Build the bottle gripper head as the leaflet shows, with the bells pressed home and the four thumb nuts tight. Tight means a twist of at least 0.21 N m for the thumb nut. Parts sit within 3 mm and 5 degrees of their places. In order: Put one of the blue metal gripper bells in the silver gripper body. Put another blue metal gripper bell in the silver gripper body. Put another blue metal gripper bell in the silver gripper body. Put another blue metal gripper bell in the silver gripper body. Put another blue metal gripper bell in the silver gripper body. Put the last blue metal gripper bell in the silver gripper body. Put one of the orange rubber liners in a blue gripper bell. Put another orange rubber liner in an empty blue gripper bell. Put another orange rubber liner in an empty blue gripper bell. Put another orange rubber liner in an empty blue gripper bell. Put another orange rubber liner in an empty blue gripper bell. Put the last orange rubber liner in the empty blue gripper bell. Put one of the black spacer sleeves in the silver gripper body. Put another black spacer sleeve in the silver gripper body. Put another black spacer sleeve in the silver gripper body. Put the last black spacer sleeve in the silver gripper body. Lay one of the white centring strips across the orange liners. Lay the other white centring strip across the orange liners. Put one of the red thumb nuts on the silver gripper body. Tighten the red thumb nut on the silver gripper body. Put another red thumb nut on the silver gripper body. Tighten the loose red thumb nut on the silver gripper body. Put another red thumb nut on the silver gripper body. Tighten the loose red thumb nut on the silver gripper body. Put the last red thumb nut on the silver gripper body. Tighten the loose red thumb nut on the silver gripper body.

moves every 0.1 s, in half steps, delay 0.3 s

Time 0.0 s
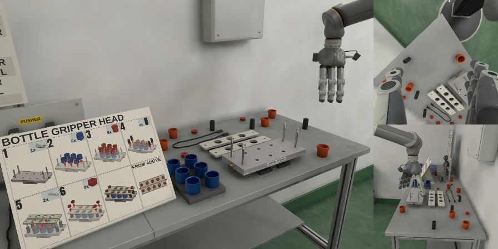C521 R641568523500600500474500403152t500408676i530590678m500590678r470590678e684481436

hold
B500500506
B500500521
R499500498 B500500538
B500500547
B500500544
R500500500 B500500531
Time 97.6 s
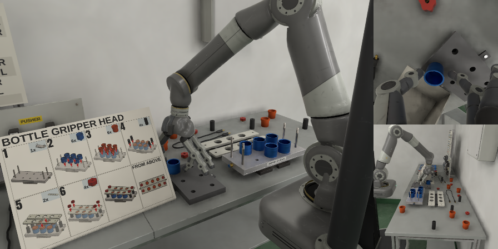C521 R486612465486599493591510459059t500458675i530624657m500540678r470624657e565488427

hold
R498500499
R497500498
hold
hold
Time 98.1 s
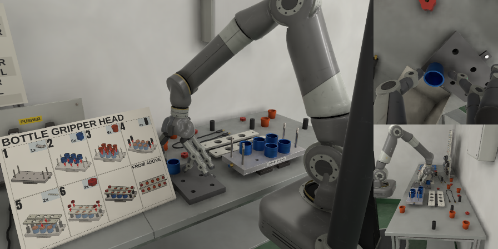C521 R486612465486599493591510459059t500458675i530624657m500540678r470624657e565488427

hold
Rt500504500m500495500
hold
Rt500504500m500495500
Rt500504500m500495500
Rt500504500m500495500
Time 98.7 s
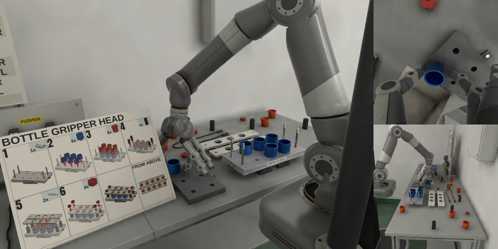C521 R486612464486599493591510459056t500459675i530624657m500538678r470624657e565488427

Rt500504500m500495500
Rt500504500m500495500
Rt500499500m500499500
Rt500510498i500497503m500484495r500497503
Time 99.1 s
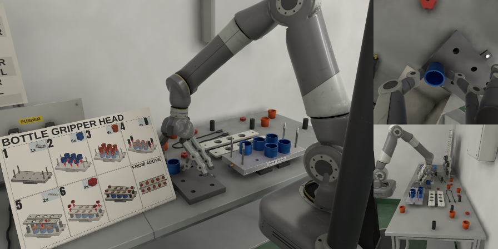C521 R486612464486599493591510459045t500463675i530624657m500532678r470624657e565488427

Rt500521494i500493506m500468488r500493506
Rt500530489i500493506m500457480r500493506
R500498500i500492506m500459481r500492506
Rt500530490i500492506m500457480r500492506
Rt500529490i500492506r500492506
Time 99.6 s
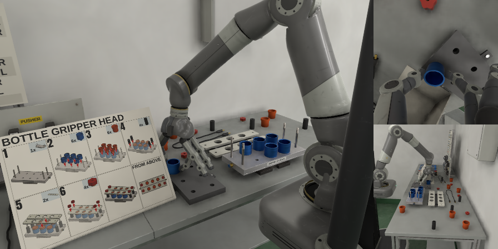C521 R486612464486599493591510459040t500466675i530620661m500529678r470620661e565488427

Ri500492505r500492505
Rt500528490i500492505r500492505
Ri500493504r500492505
R500498500i500493504r500492505
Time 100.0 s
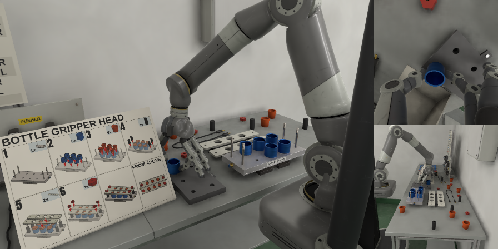C521 R486612464486599493591510459039t500467675i530610669m500529678r470610669e565488426

R500494500
R500488500i500495502
R500482500
R502472501i500496501
